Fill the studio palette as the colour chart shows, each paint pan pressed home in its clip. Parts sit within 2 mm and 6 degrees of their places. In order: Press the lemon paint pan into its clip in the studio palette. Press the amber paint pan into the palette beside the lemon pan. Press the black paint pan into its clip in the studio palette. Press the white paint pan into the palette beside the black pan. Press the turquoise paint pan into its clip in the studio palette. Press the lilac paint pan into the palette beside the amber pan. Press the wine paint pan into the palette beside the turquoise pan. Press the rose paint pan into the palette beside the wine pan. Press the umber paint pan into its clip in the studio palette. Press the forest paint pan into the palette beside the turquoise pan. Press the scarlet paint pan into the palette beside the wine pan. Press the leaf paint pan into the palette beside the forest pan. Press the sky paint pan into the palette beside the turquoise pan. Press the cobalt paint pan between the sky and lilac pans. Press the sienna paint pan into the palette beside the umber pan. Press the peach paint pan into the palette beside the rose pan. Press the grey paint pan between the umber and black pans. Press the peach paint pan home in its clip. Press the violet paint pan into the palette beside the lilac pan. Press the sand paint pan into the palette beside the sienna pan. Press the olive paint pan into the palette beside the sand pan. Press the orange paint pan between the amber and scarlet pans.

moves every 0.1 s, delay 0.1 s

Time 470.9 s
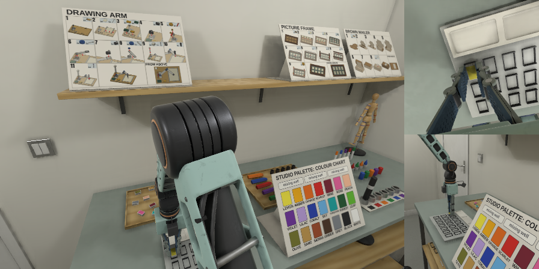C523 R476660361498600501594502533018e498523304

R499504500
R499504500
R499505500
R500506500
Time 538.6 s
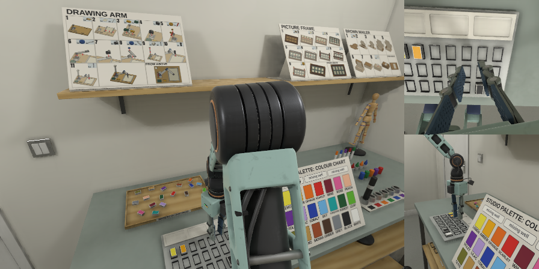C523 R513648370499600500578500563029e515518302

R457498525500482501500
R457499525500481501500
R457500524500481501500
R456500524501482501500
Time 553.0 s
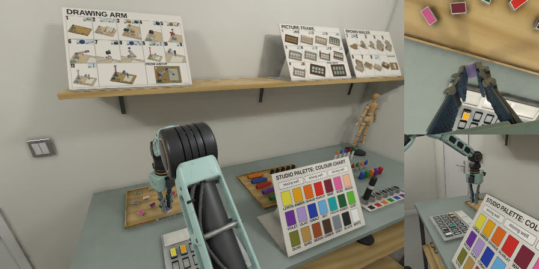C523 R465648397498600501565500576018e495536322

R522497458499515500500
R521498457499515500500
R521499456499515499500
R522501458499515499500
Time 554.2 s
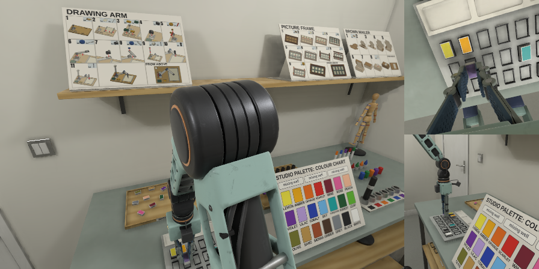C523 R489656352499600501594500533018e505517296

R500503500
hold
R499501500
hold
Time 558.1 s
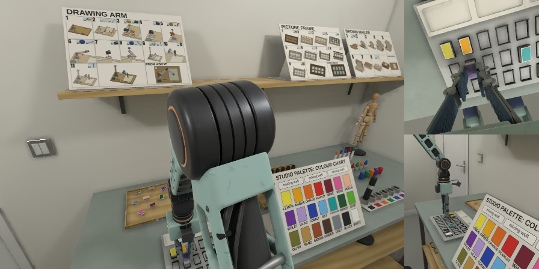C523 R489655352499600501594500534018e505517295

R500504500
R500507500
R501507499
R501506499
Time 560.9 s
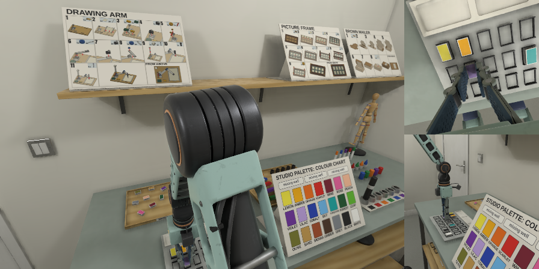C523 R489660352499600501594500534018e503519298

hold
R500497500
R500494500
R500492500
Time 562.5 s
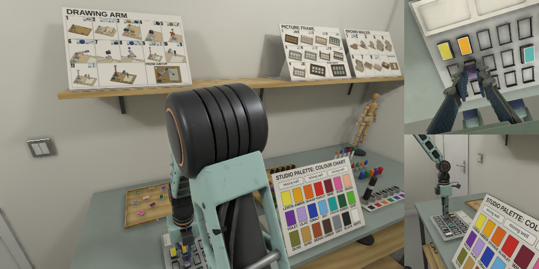C523 R489658352499600501594500533018e504518297

R500503500
R500502500
R500502500
R500503500
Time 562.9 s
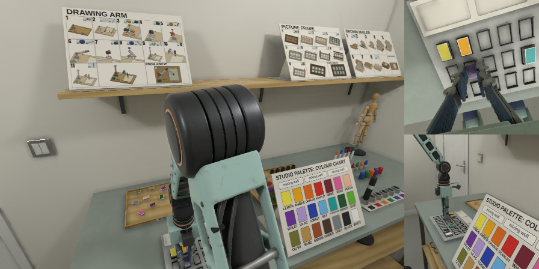C523 R489659352499600501594500534018e504518298

R500503500
R500503500
R500504500
R500506500
R500507500
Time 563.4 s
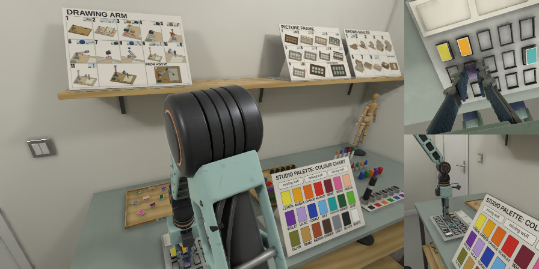C523 R489660352499600501594501534018e503519299

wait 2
R500505500
R500503500
R500501500
R500500500
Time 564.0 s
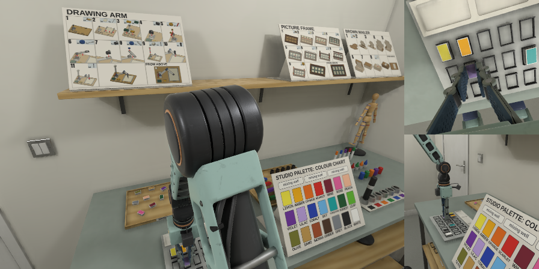C523 R489660352499600501594500534018e503519299

hold
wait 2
R500499500500501500514
R500499500500501500506
R500500500500500500500
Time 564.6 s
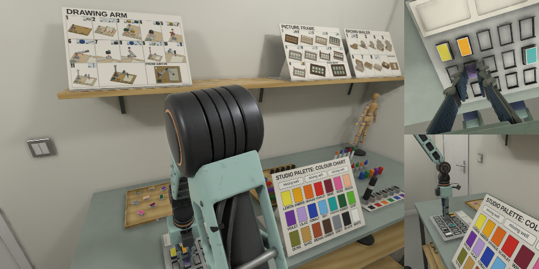C523 R489660352499600501594501533022e503519298

hold
R500500500
hold
hold
hold
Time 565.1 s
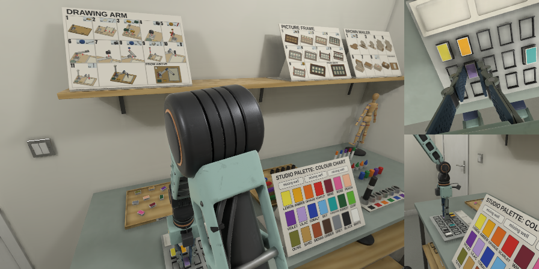C523 R489660352499600501594500533024e503518298

R500495500
R499488502500501500500
R493481509500505500500
R488479516500510500505
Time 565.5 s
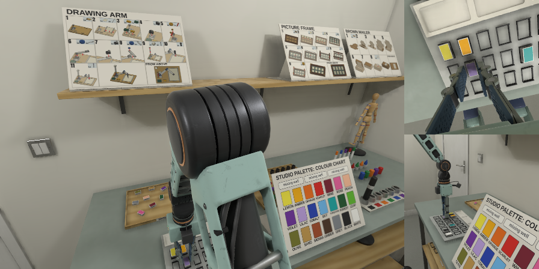C523 R488656353499600501595501532024e504518297

R483482524500514500500
R480487530500516500500
R478491532500517500500
R477494532500518500500
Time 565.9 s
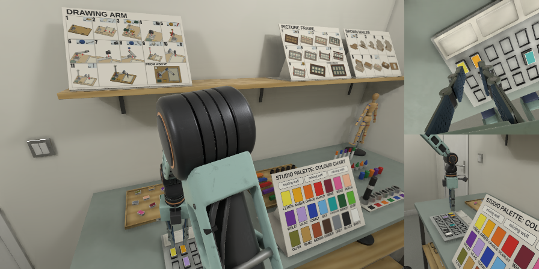C523 R481649364499600501599500510029e501519298

R476495533500518500500
R476496535501517500500
R477497534501517501500
R477498533501517501500
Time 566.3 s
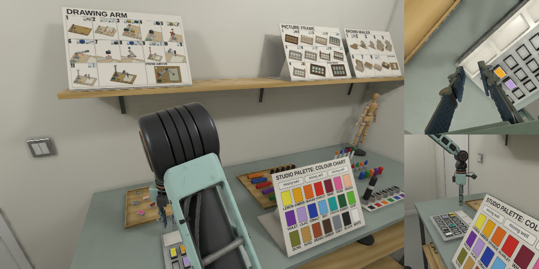C523 R471646378500600501599500483029e493526306

R476499532501517501500
R476500532501517500500
R477501533501518500500
R477503533501517501500
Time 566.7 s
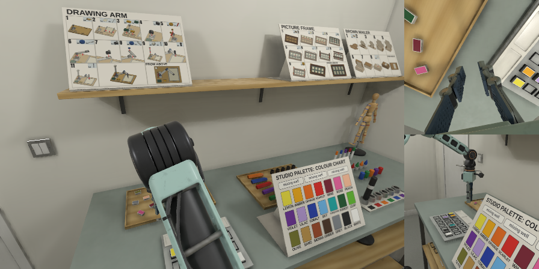C523 R462646390500600501592500461029e485536315

R478504533501517501500
R479505533501517500500
R478507533501518501500
R479509532501517501500
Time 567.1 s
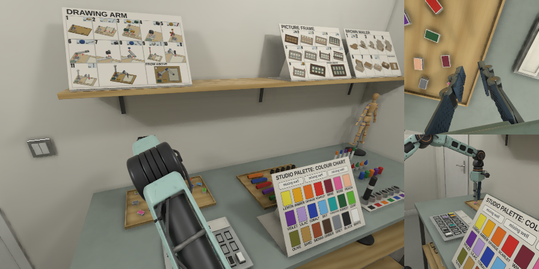C523 R451648406501600501576500435029e479551326

R482516527501513501500
R485522521501509501500
R490520512501505501500
R497515505
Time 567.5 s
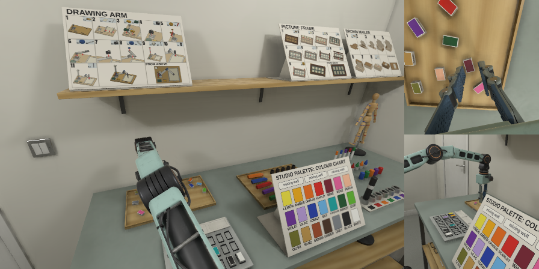C523 R443655415501600501563501422029e477572336

R500510502
R500509501
R500508501
R500506500
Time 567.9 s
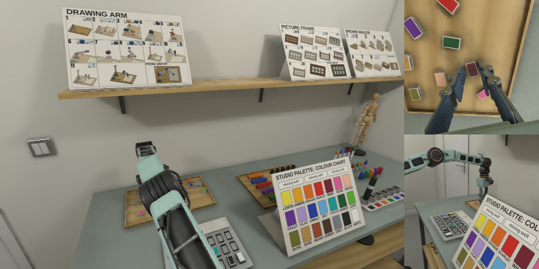C523 R443660416500600502563501422029e477576338

hold
hold
hold
R500500500500500500495
hold
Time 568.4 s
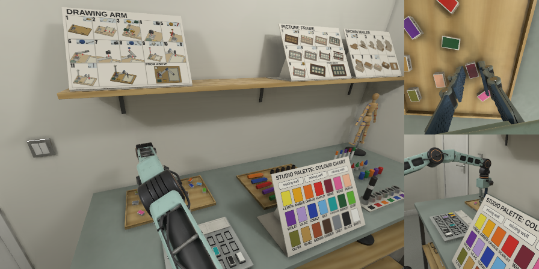C523 R443661416500600502563502422029e477576338

R500500501
R500499501
hold
hold
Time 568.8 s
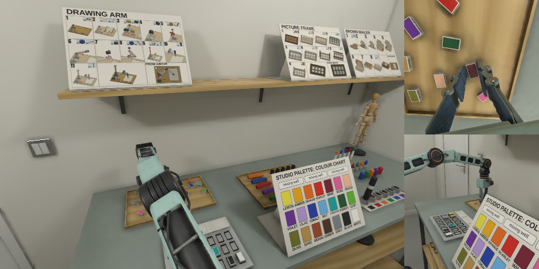C523 R443661417500600502563501422024e477577338

R500500500500500500488
hold
hold
hold
hold
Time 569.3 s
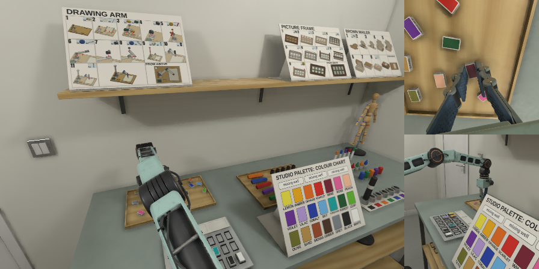C523 R443661417500600502563501422018e477577338

hold
R500500500500500500490
hold
hold
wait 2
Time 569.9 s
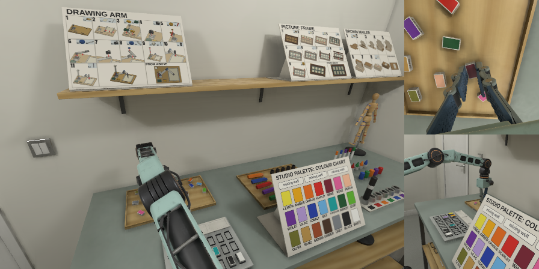C523 R443661417500600502563501422018e477577338

R500494500
R502487499
R508480494500495500500
R516478488500490500500
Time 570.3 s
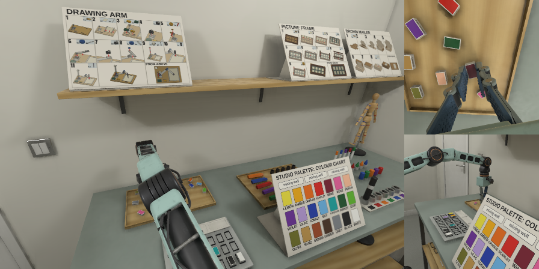C523 R444657416500600502564502423018e477575337

R525479483500486500500
R531484480500484499500e507456479
R533489478499483499500e509461480
R532492476499482499500
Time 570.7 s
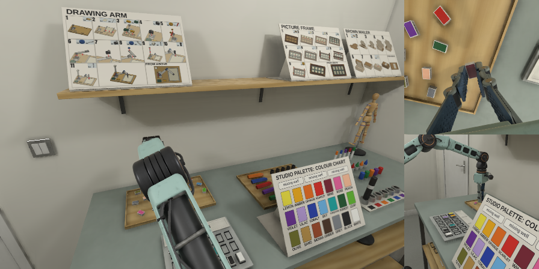C523 R455649409499600503579502439018e479555330

R533495476499482499500
R534496477499483499500
R534496478499483499500
R534496477499483500500
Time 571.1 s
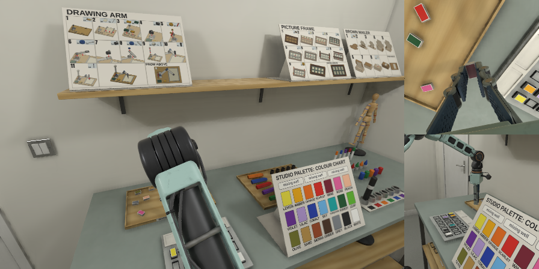C523 R470647399499600502593502462018e486541322

R535497477500483500500
R535498476500483499500
R533500477499483499500
R533501478499482499500
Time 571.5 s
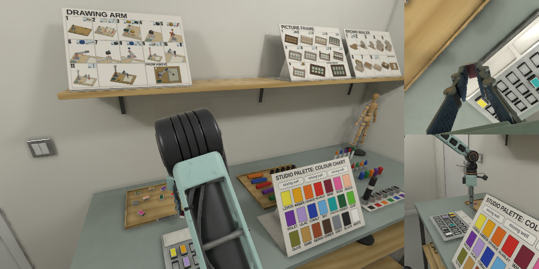C523 R485646389499600503599501488018e496530314

R534501477499482500500
R534502476499483500500
R534504477499483499500
R533508479500483499500
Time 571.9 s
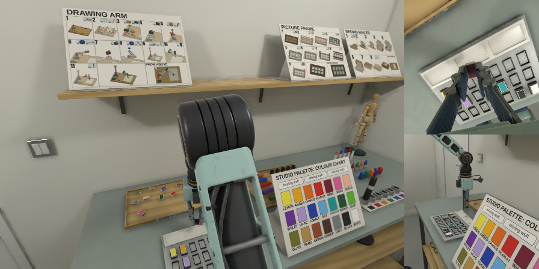C523 R500647380498600502599501515018e505523309

R529514482500487500500
R523519486499491500500
R513519492499495499500
R504515497
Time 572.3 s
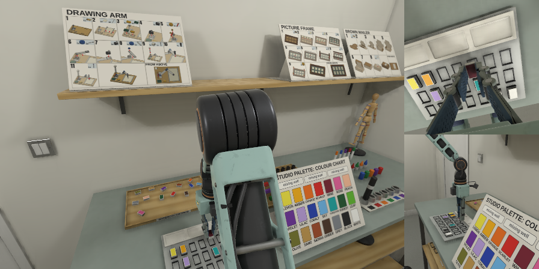C523 R511654373498600501595501532018e511521307

R501510499
R500506500
R500503500
hold
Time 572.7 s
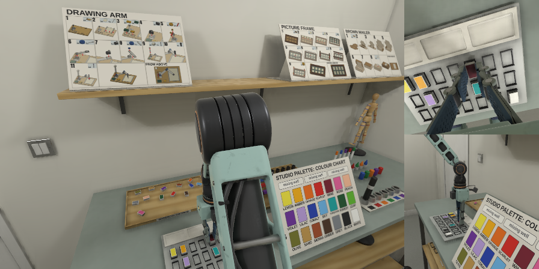C523 R511658372499600501594501533018e511522309

hold
R500501500
R500502500
R500502500
R500502500
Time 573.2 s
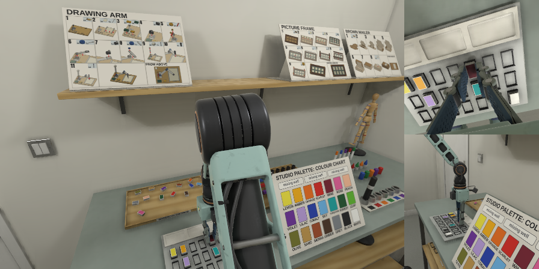C523 R511658372499600501594501533018e511523310

R500502499
R500502500
R500502500
R500503500
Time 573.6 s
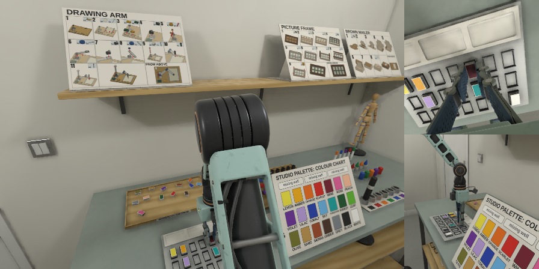C523 R511659372499600501594501533018e511523310

R501503500
R501503500
R501503500
R501504500
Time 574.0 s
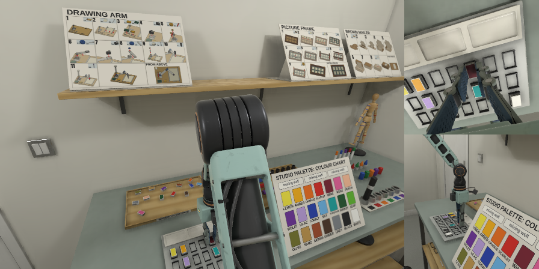C523 R511660372499600501594501533018e511523311

R501506500
R500507500
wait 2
R501505500500500500500
R501503500
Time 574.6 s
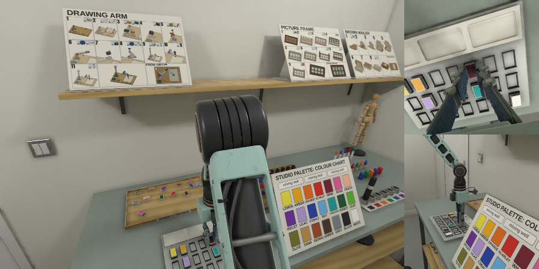C523 R511660373499600501594501533018e511524312

R501501500
hold
R501500500
hold
R500499500
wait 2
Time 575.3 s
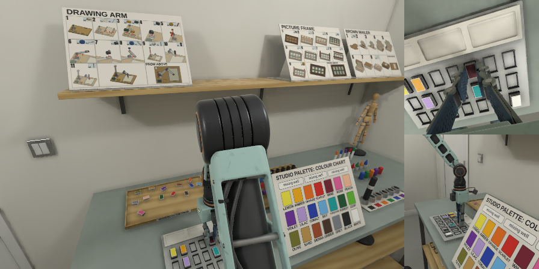C523 R511660372498600501594501533018e511523311

R501499500500500500515
R501499500500500500506
hold
hold
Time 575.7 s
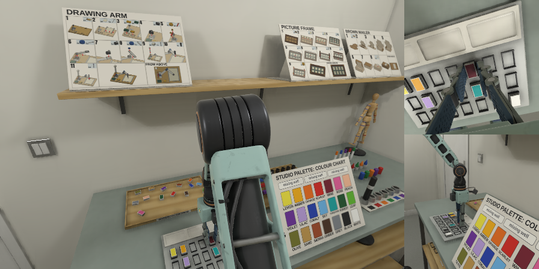C523 R512660372498600501594501533024e511523311

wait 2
R499495500
R496488502500499500500
R487480506500496500500
R477477510500493500505
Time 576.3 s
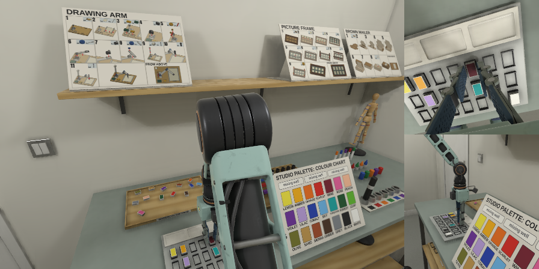C523 R511657373498600501594501533024e511522309

R467480515500490500500
R460485518500487500500
R457491519500487500500
R457494519500487500500
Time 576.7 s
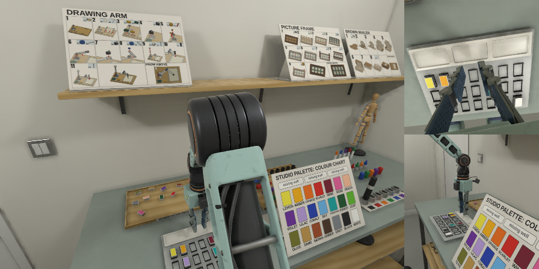C523 R497649379498600501588501547029e508522308

R457496518500487500500
R457498518500487500500
R457499518500487500500
R456500518500486501500
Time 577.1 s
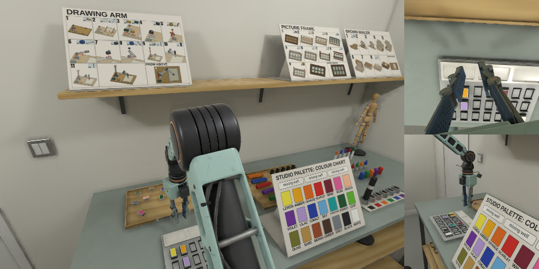C523 R480647386499600500579501561029e501528314

R456500519501486501500
R455500519501487501500
R455502519500487500500
R456505520500487500500
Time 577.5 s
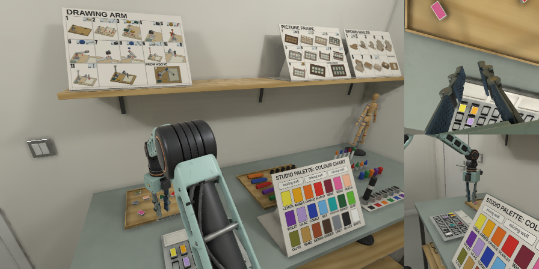C523 R458646395499600499562501578029e493537322

R456508519501487501500
R459511517501488501500
R465517515501490501500
R473522514501493501500
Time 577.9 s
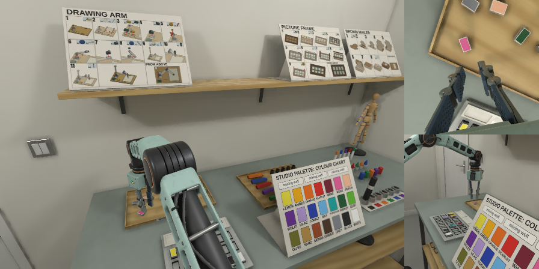C523 R439649403499600499546502589029e483553330

R485520508
R494515503
R499510501
R500508501500499500500
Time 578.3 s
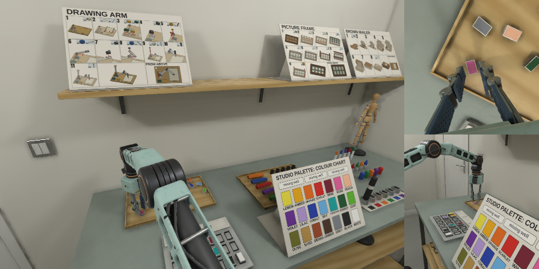C523 R431658407499600499540501592029e478565334

R499507500
R499506500
R500503500
hold
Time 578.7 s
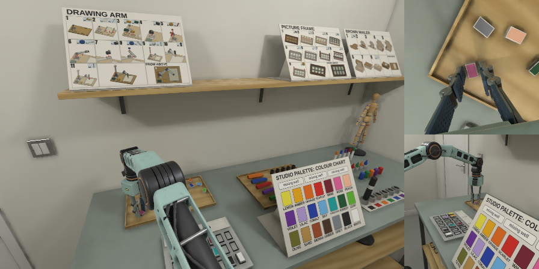C523 R430661407499600499539501592029e478567335

hold
hold
R500500500500500500483
hold
hold
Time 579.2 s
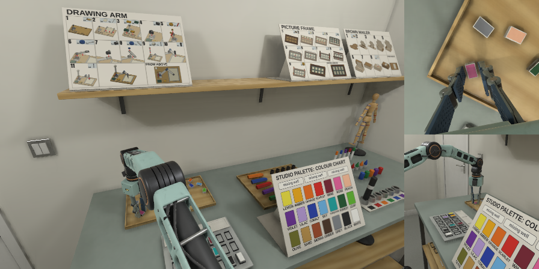C523 R431661407499600499540501592029e478567335

hold
hold
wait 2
R500500500500500500490
hold
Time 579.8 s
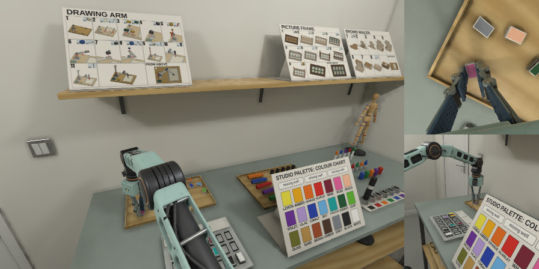C523 R431661407499600499540501592018e478567335

hold
hold
hold
R500494500
R503487499500501500500
